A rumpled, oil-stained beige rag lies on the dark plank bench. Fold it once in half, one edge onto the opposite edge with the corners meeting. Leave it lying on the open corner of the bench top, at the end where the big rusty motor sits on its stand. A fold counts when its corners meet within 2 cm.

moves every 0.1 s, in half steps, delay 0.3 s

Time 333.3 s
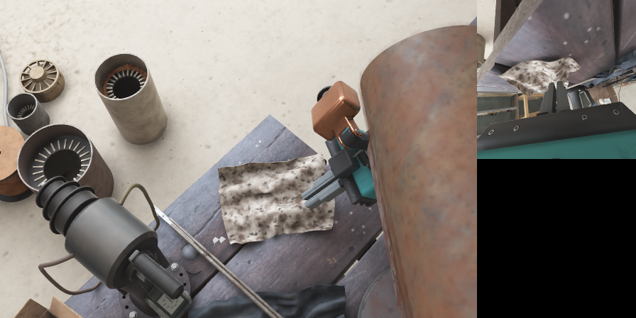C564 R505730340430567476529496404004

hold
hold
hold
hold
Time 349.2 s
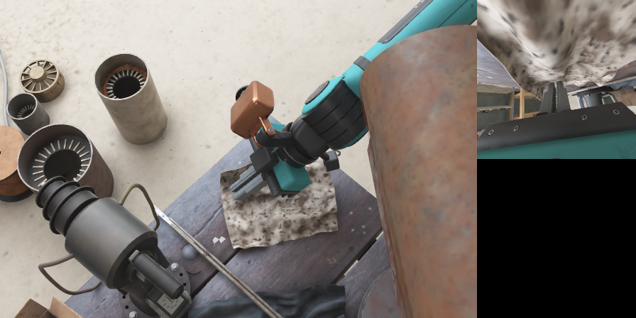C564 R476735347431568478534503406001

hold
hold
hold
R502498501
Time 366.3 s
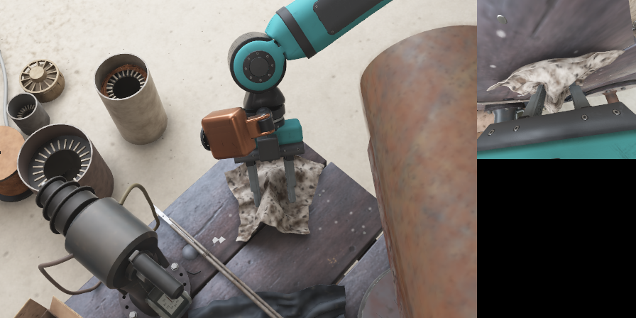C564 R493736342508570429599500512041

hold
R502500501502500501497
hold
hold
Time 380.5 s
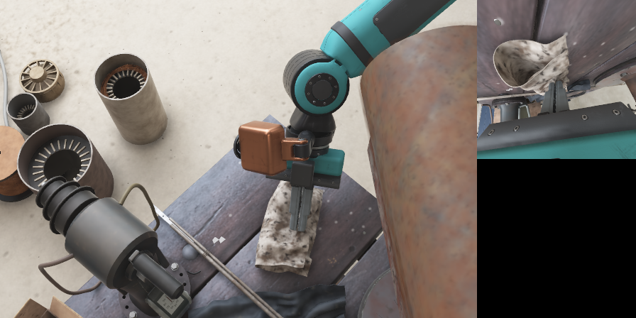C564 R501731329486571431598498479002

R503514502
hold
hold
hold
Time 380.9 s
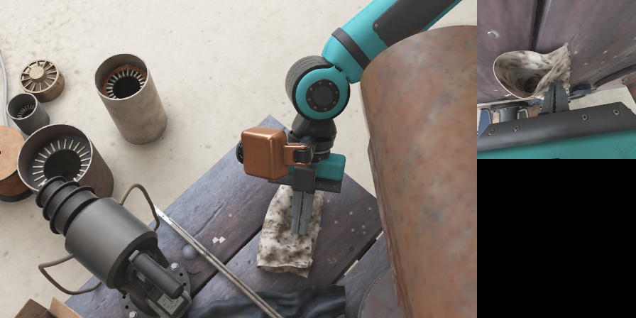C564 R502735329486571431598498479002

R502500501
R502500501500500500511
R507500500
R512500500500500500507
R514500499502500501500
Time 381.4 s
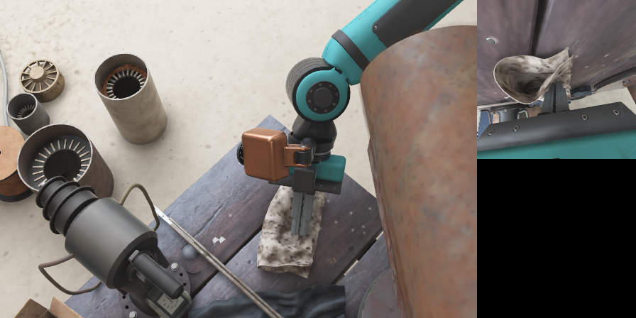C564 R502735329486571431598498479004

R513500498502500501506
R513500498
R511500497501500503500
hold
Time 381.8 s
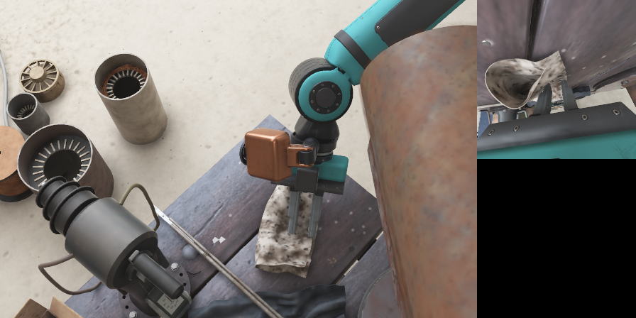C564 R503735329486571431598499478026

hold
hold
hold
R505494499501500498503
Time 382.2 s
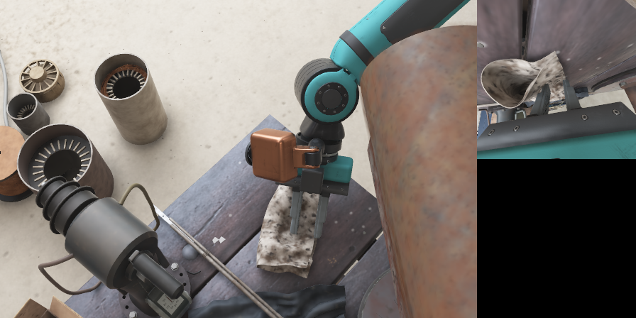C564 R504735329484571431598500478026

R509484501501500498497
R513464505500502500500
R515444518499506502490
R516444540501516503489
R517460557502522504491
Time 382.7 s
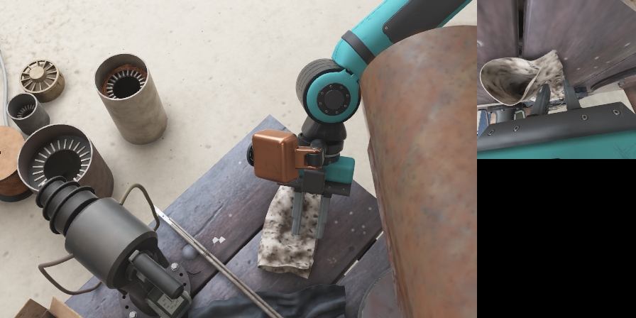C564 R505734328485571431598500478023

R514478562502524504500
R512488554502520504500
R507492535501514503500
hold
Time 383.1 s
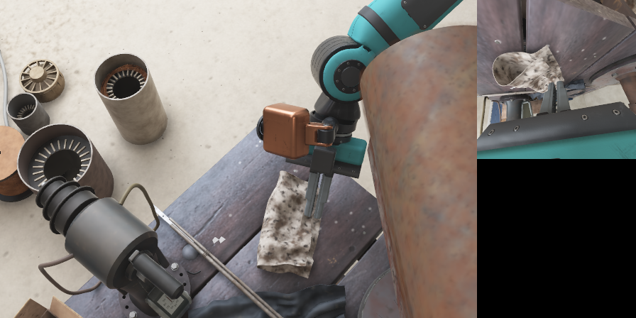C564 R508727336476571434595502468004

hold
R501496503
hold
hold
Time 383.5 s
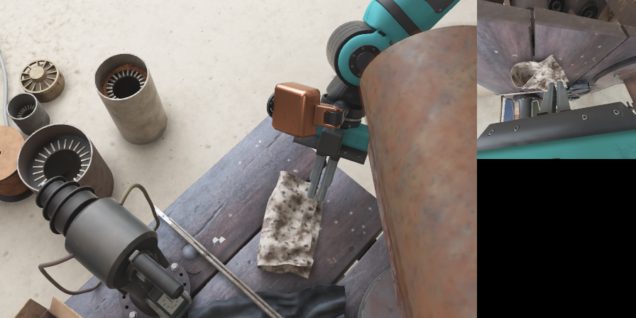C564 R508726340471571435593503462004

hold
R491510504
R480524507
R483536506
R495534504
R506528501
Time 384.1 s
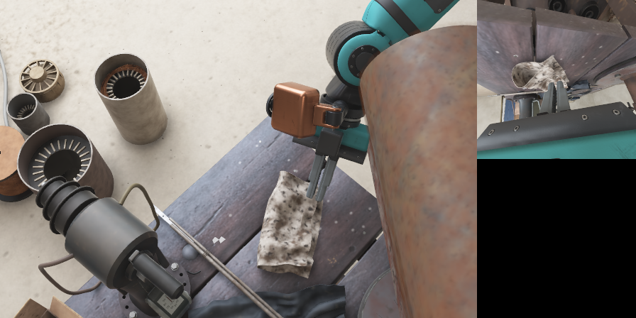C564 R507728341471571436593503462004

R509522501501502503500
R504514500
hold
R502498501500500500500
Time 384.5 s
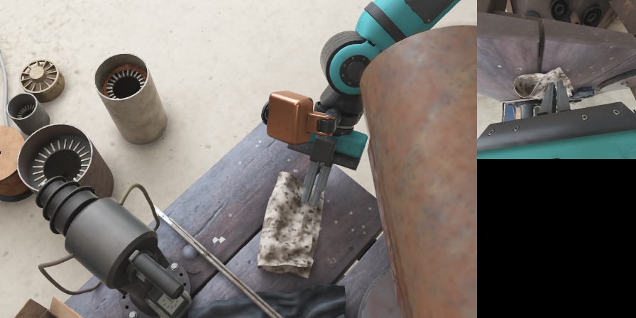C564 R506734341471571436592503462004

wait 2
R503476502
R501456503498498499500
R483444513498492496500
R462450524495486492500
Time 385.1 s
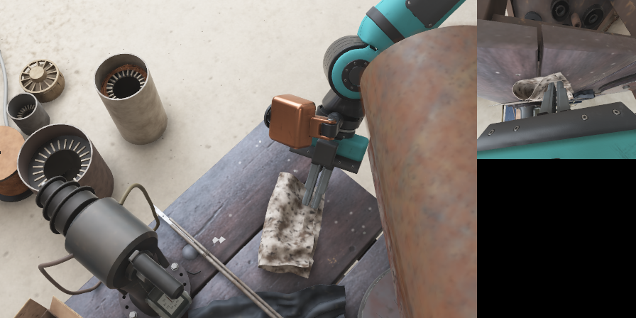C564 R507735341471571436592504462004

R446476528494486490500
R449500523494488490500
R467520513
R487528506
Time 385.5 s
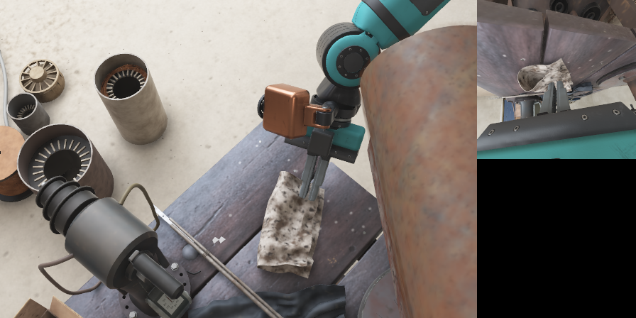C564 R503728343476571434594501466004

R502534501
R505532499500500500500
R504524500
hold
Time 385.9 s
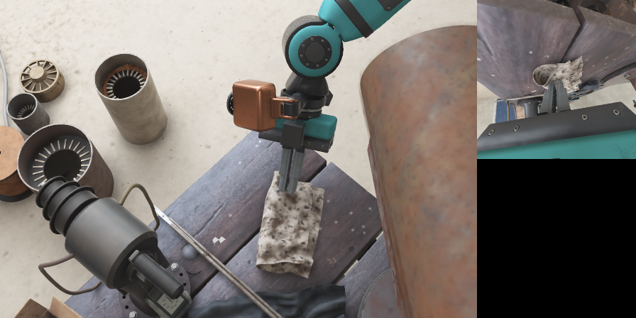C564 R498731345481570432595496470004

hold
hold
R502498501
hold
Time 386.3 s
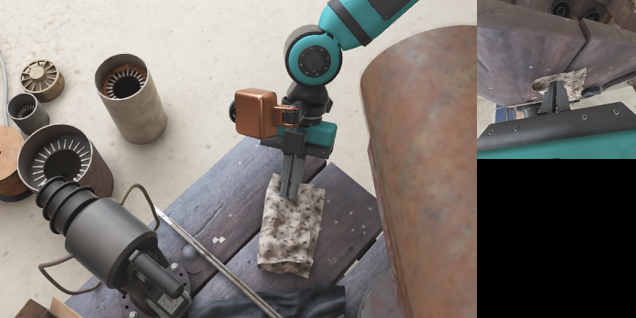C564 R498735345481571432595496470004

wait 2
R502500501
R504500500500500500513
R513500498
R519500495500500500514
R523500493
R522500494501500498514
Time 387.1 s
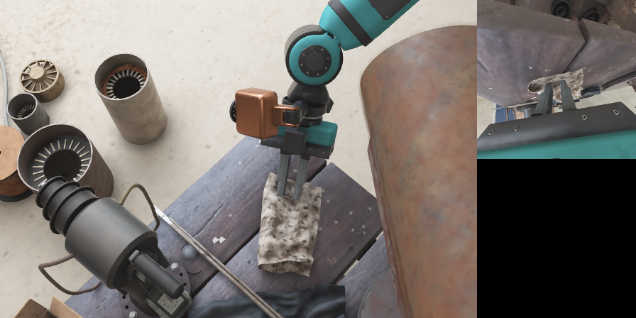C564 R498735345481570431595497470017

R522500494
R518500497
hold
hold
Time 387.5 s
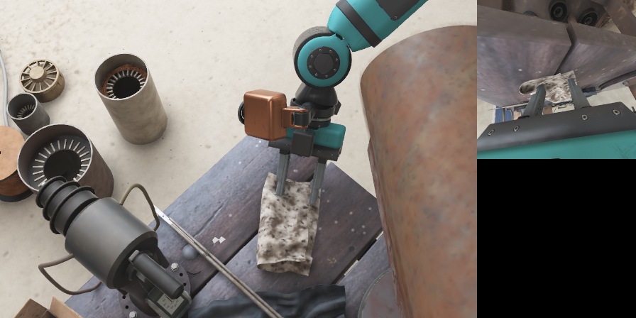C564 R502735344481570432595496470045

hold
hold
R502476501
R500460500502498501533
R491450492502494508500
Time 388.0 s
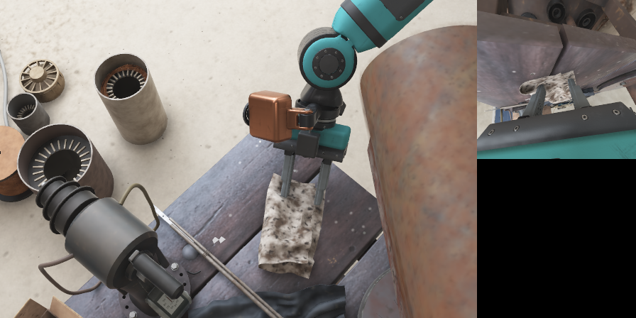C564 R503735343481571432595496470044

R483456485503490514540
R478470482504490516532
R478478482503490514500
R486486489503494511500
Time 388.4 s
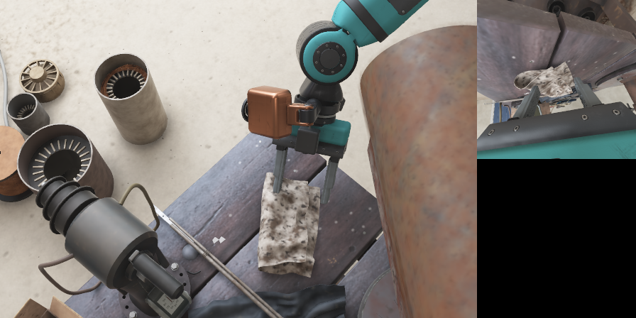C564 R502729342481571432596500473086

hold
R500494500
hold
hold
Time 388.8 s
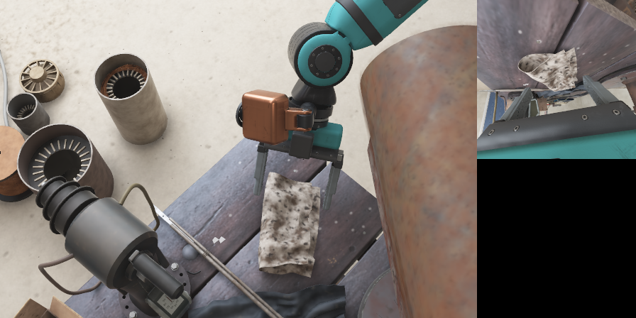C564 R499727340479571433597507477100

hold
R497512498499500502500
R491526495500500504500
R491538495
R495536497
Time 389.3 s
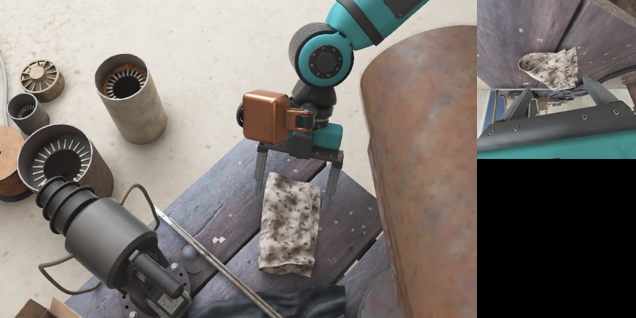C564 R499727340479571433597507477100

R499522502
hold
hold
R502496501
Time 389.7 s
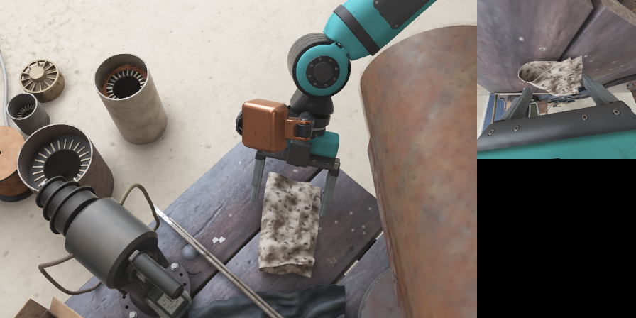C564 R497733339477570433597509477100

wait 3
R502498501
hold
hold
R502498501501500503490
R507498500
R510496499502500504493
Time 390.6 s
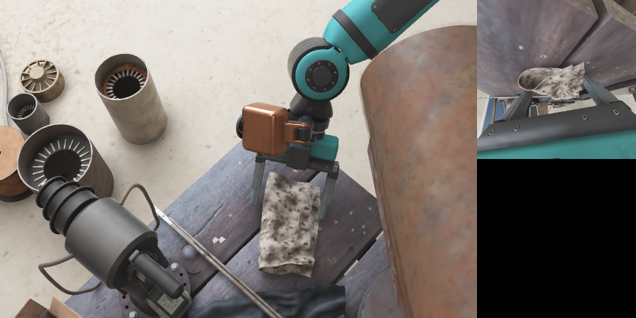C564 R497734339477570433597509477100

R513498498501500505500
R513496498502500508495
R513496498502500508500
R510498499502500508495
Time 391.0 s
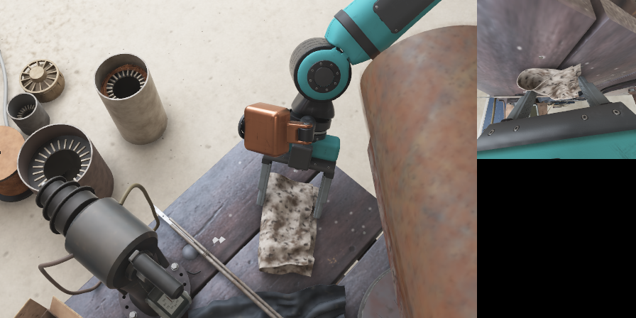C564 R498734339476570433597510477083

R510498499502500508500
R507498500
hold
hold
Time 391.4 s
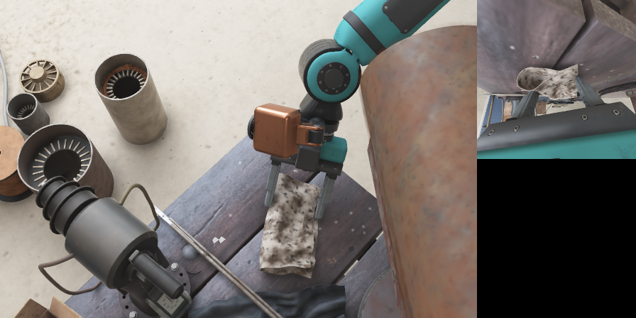C564 R500734338473570434596515477072

hold
R502500501500500500500
R502500504500500496500
R501502503498500492500
R501502503498500487500
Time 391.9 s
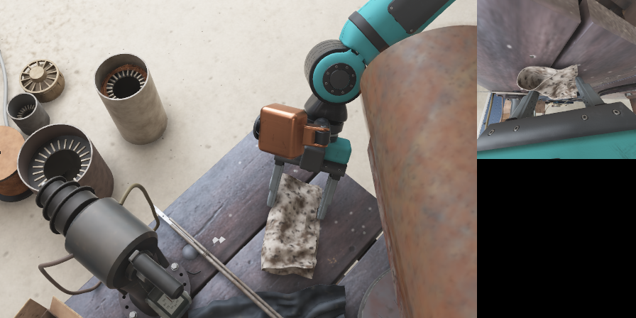C564 R500734338472570434596517477072

R499502502497500486503
R498504503498500487500
R498504503497500489500
R498502503497500489500
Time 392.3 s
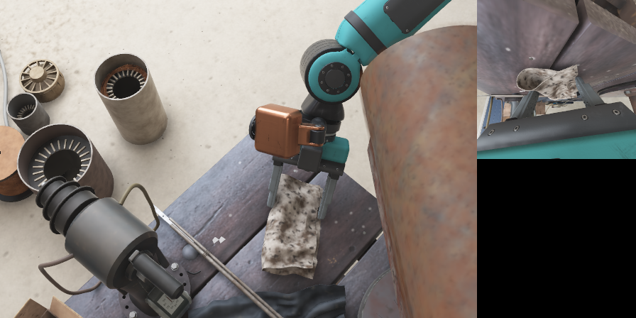C564 R500735338476570433597510477075

hold
hold
hold
R499498502501500498500
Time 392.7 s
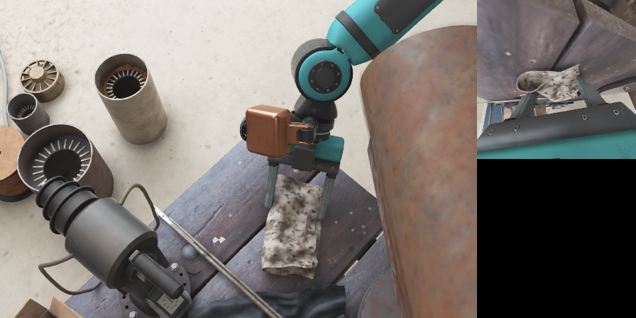C564 R500735338481571432597503477076

R499498502500500493500
R499496502497500486500
R499494502495500481500
R499492502493500480490
R495494504496500484500
